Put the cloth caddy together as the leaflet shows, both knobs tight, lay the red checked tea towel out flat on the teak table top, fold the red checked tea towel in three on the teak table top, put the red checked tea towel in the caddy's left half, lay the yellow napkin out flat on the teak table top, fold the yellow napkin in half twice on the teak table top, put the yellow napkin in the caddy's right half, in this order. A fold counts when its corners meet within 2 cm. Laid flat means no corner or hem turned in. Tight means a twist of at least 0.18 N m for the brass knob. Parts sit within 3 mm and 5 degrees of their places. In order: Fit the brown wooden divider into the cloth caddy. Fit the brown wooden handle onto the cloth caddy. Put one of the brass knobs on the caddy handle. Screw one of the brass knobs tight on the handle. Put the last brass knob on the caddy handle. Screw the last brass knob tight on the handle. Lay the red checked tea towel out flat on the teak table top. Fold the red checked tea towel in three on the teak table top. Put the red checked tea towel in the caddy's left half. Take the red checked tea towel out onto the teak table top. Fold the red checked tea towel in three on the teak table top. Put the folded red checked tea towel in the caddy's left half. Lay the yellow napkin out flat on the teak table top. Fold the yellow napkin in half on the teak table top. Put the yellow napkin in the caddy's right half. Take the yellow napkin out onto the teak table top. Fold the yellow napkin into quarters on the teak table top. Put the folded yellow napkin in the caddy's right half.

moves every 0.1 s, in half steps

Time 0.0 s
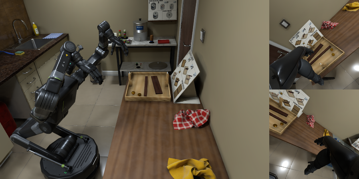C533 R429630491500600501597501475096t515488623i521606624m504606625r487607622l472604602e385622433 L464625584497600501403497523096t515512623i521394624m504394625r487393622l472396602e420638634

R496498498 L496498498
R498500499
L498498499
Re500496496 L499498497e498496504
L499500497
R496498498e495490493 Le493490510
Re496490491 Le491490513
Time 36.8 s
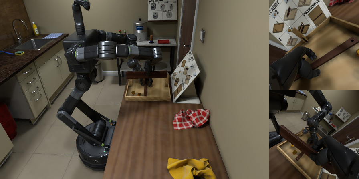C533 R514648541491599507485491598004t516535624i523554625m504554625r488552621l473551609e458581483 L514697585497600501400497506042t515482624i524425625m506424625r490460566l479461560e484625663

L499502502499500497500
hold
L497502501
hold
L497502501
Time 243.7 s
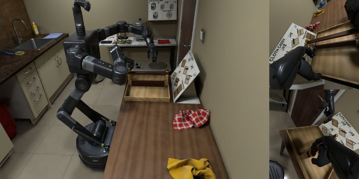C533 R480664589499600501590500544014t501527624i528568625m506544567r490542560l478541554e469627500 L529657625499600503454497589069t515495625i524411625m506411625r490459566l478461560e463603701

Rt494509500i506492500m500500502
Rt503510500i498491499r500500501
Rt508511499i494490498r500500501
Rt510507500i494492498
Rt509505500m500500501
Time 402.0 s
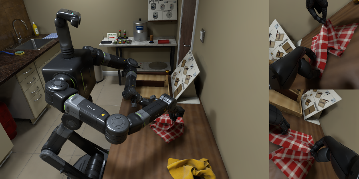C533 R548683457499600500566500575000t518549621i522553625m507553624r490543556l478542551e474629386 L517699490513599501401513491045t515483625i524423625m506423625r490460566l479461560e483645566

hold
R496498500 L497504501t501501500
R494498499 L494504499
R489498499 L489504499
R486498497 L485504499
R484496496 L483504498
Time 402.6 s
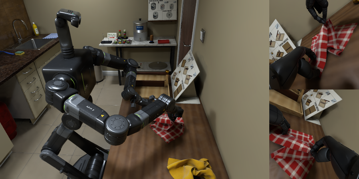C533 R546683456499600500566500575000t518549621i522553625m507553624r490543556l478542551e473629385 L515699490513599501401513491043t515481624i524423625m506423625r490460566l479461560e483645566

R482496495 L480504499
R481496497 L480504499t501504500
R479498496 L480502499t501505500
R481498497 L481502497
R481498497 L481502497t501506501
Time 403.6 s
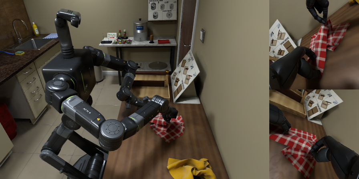C533 R538683455500600500566500575000t518549621i522553625m507553624r490543556l478542551e469629379 L508699489513599501401513491047t516485624i524423625m506423625r490460566l479461560e482648564

R490498497 L489502499
hold
Lt500502500
R497498501 L496502500
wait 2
Lt500502500
R497500501
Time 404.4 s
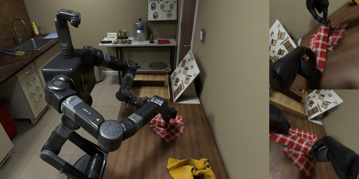C533 R537682454499600500566500575000t518549621i522553625m507553624r490543556l478542551e468629378 L507699488513599501401513491047t515484624i524423625m506423625r490460566l479461560e482648564

R496502503 L497502501501500503500
R493504505 L499502502500500504500t500501501
R488508510 L499504502499500506500
R487510511 L500504500501500507500
R486510510 L500504500500500509500e504492500
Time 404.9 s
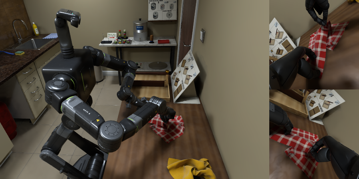C533 R535685456499600500566500575000t518549621i522553625m507553624r490543556l478542551e468631378 L507699488508600501401508491046t515484625i524423625m506423625r490460566l479461560e482648564

R486510510 L500506500500500509500
R484510510 L499504502500500509500
R486510509 L499504502501500507500
R490506506 L499504502500500504500t501502500
R494504503 L499504502501500503500
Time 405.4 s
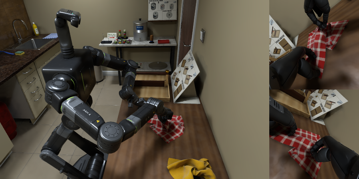C533 R532687458499600500566500575000t518549621i522553625m507553624r490543556l478542551e467632378 L507700488502600501400502491046t515484625i524423625m506423625r490460566l479461560e483647564

R496500503 Li500499500
hold
Lt501502500
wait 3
L497504501t501501500
hold
L497506501
Lt501501500
Lt501498500i500502500m500502500
L496504500t501495500
Lt501489499i500505499m500505499r500499498l500500498
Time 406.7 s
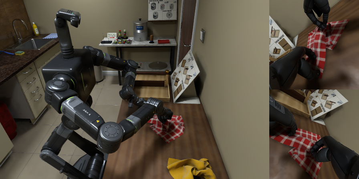C533 R532687458499600500566500575000t518549621i522553625m507553624r490543556l478542551e467632378 L507700488501600501400501491045t515483624i524424625m506424625r490460566l479461560e483647564

L493506501t501483497i499508499m500508498r500500497l500500497
Lt502483497i499509499m500508498l501500497
L493504501t501487497i499508499m500507498r500500497l501500497
Lt501492498i500507499m500506499r500500497
L490504502t500496499i500506499l500500498
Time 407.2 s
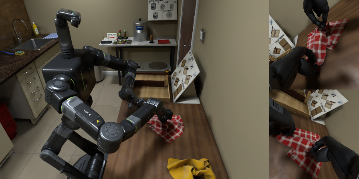C533 R532688458499600500566500575000t518549621i522553625m507553624r490543556l478542551e467632378 L507701488502600501400502491015t516463621i523433624m506435623r491460561l480461555e483647564

L490504502t500497500i500506499m500504500r500500497l500500498
L490506502l500500498
Lt500497500i500505500m500503500r499499497l500499498
L491506500t500496500i500505500m500503500
Lt500496499m500503500l500499499
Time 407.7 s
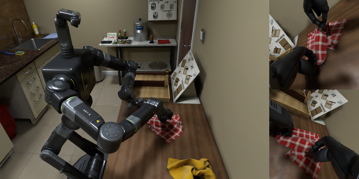C533 R532687458499600500566500575000t518549621i522553625m507553624r490543556l478542551e467632378 L506701488503600501400503491005t517459621i523438624m506440623r490459558l479460552e482648564

L488508501t500496499i499505499m500504500r500499499l500499499
Lt500496499i499505499
L488508501t500496499m500503499r500499499l500499499
Lt500496499i500505499m500503499r500499499l500499499
L488506501
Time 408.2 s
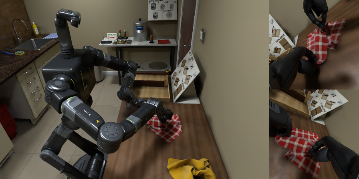C533 R532688458499600500566500575000t518549621i522553625m507553624r490543556l478542551e467632378 L505701488503600501400503491000t516457620i523441623m506443623r490458556l478459551e482648564

Lt500495499r500499499
L488508501i499505499m500504499
L490508502
L487508502t500494498i499506499
L487508502m499504499
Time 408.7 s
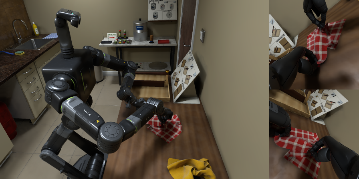C533 R532688458499600500566500575000t518549621i522553625m507553624r490543556l478542551e467632378 L504701488503600501400503491000t517457621i523442624m507444623r490457556l478458551e482648564

hold
L492506503m499505499
Lt500493497i499506498
L495508502i499507498
Lt500492497
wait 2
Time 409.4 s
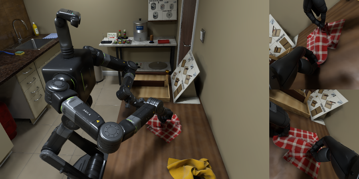C533 R532687458499600500566500575000t518549621i522553625m507553624r490543556l478542551e467632378 L503701488503600501400503491000t517457622i523443624m505446623r490457556l478458551e482648564

L497500501m500504498
L495502502
L495500502
L496494503t500491497
L496490503
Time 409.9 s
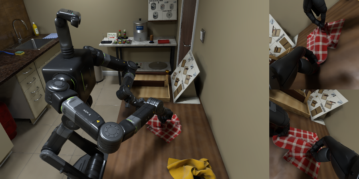C533 R532688458499600500566500575000t518549621i522553625m507553624r490543556l478542551e467632378 L503700488502600501400502491000t517457622i523443624m505447623r490457556l478458551e482648564

L499484502
L500484500i499507498
L500484500
L500486500
L500486500t500491497m500502500
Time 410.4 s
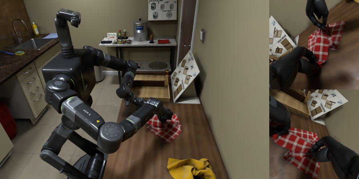C533 R532687458499600500566500575000t518549621i522553625m507553624r490543556l478542551e467632378 L503697488502600501400502491000t517457622i524444625m505449622r490457556l478458551e483647564

L500488500
L498490499i498508498
Lt500490496m500502499
Lm500503499
Li499509497
Lt501489496
hold
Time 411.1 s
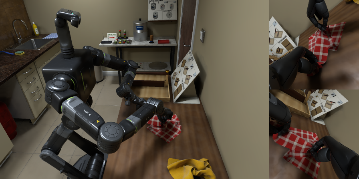C533 R532688458499600500566500575000t518549621i522553625m507553624r490543556l478542551e467632378 L503695488502600501400502491000t516456622i524444625m505451622r490457556l478458551e483647564

hold
Lm500502499
hold
Li498509497
hold
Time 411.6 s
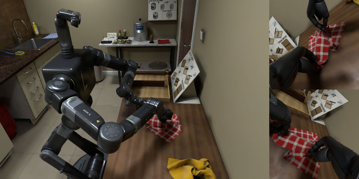C533 R532688458499600500566500575000t518549621i522553625m507553624r490543556l478542551e467632378 L503695488502600501400502491000t516455622i524444626m506451622r490457556l478458551e483647564

hold
Lt501489496
hold
R498496499 L499494502500502500500
R499490497 L501488503500506500500i497510496m500503499
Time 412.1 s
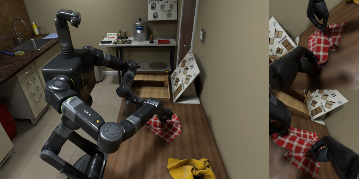C533 R532687458499600500566500575000t518549621i522553625m507553624r490543556l478542551e467632378 L503695488502600501400502492000t515454622i525444626m506451622r490457556l478458551e483647564

R501484494 L505480503500510500500
R501478489500502500500 L510470503499516502500
R501474485 L512464504499520502500
R500468482500504500500 L515460506497524501500e506458532
R499466481 L515456506498528499500
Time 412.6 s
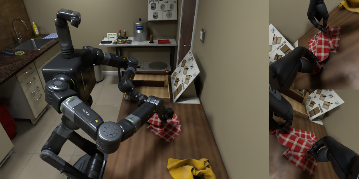C533 R533682455499600500567500574000t518549621i522553625m507553624r490543556l478542551e466630376 L506689488501600501400501506000t515454622i524444626m506452623r490457556l478458551e484640569

R495464484500504500500 L519454507500528500500
R493464483500504500500 L520454508499528502500
R493464483500504500500 L523456508499526502500
R490464484499504502500 L523456508501526503500
R490464484499504502500 L524458506502526501500
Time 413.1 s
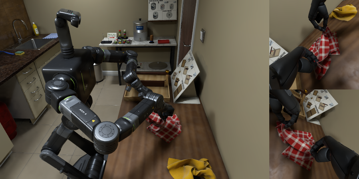C533 R531674451499600500570500572000t518549621i522553625m507553624r490543556l478542551e464626372 L512678490500600501404500529000t515454622i524444626m506452623r490457556l478458551e484630577

R490464486500504500500 L526460507502528501500
R490464486500504500500 L526462507499528502500
R491464486500504500500 L527460505499526502500
R491464491500504500500 L525460504501526503500
R492462494500504500500 L523458503501526503500e501464512
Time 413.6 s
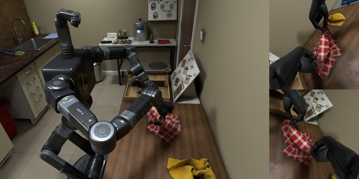C533 R529665447499600500572500569000t518549621i522553625m507553624r490543556l478542551e463622369 L519668491498600502414498551000t515454622i524444626m506452623r490457556l478458551e483622582

R494460495500504500500 L523454503500524500500
R494460495e498476495 L521454504500522500500
R494460495500502500500 L519454503500520500500
R493460496500502500500 L519456503500518500500
R494464499500502500500 L518458500498516499500
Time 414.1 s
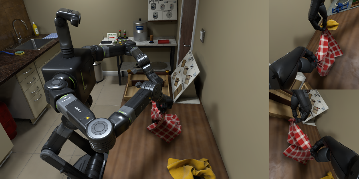C533 R528656446499600501574500567000t518549621i522553625m507553624r490543556l478542551e462617368 L524658492498600502425497566000t515454622i524444626m506452623r490457556l478458551e483615584

R494460499500502500500 L519454499498516499500
R495458497 L518454500500516500500
R495458497500504500500 L515454501500516500500
R494460499 L513452500500516500500
R493462501 L513454500500514500500
